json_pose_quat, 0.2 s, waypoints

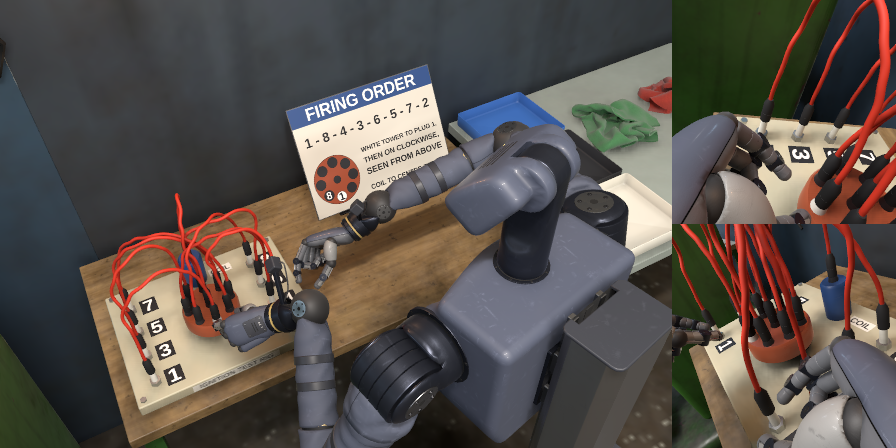R 494 92 147, -38 70 -60, 88 48 0, 16, tips 16 25 124, 15 69 125, 7 43 70, -10 41 60, -22 40 54. L 515 281 156, 78 -5 -62, -6 -100 0, 15, tips 17 -25 124, 15 -69 126, 7 -43 68, -10 -40 61, -21 -39 55. Base. Camera -309 571 1218, 59 -41 -70, -62 -78 -6
{"right": {"position": [0.494, 0.092, 0.147], "rotation": [0.383, -0.457, -0.769, -0.231], "gripper": 0.016, "thumb": [0.016, 0.025, 0.124], "index": [0.015, 0.069, 0.125], "middle": [0.007, 0.043, 0.070], "ring": [-0.010, 0.041, 0.060], "little": [-0.022, 0.040, 0.054]}, "left": {"position": [0.515, 0.281, 0.156], "rotation": [0.014, 0.901, -0.027, 0.433], "gripper": 0.015, "thumb": [0.017, -0.025, 0.124], "index": [0.015, -0.069, 0.126], "middle": [0.007, -0.043, 0.068], "ring": [-0.010, -0.040, 0.061], "little": [-0.021, -0.039, 0.055]}, "base": [0.000, 0.000, 0.000]}

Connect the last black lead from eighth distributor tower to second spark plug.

{"right": {"position": [0.473, 0.076, 0.155], "rotation": [0.365, -0.457, -0.782, -0.214], "middle": [0.007, 0.043, 0.073], "ring": [-0.010, 0.041, 0.064], "little": [-0.021, 0.040, 0.057]}, "left": {"position": [0.498, 0.306, 0.157], "rotation": [0.048, 0.898, -0.098, 0.426], "thumb": [0.015, -0.025, 0.124], "index": [0.015, -0.069, 0.125], "middle": [0.006, -0.043, 0.073], "ring": [-0.010, -0.040, 0.062], "little": [-0.021, -0.039, 0.056]}}
